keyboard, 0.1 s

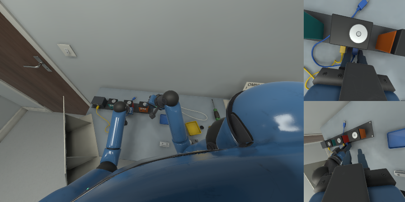R -13 587 359, -43 83 35, 84 52 -18, 23. L -172 748 392, 4 93 36, 99 0 -12, 23. Base. Head -22 56. Camera 1580, 0 83 55, 100 0 0

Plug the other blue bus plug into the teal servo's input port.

L> r5 z6
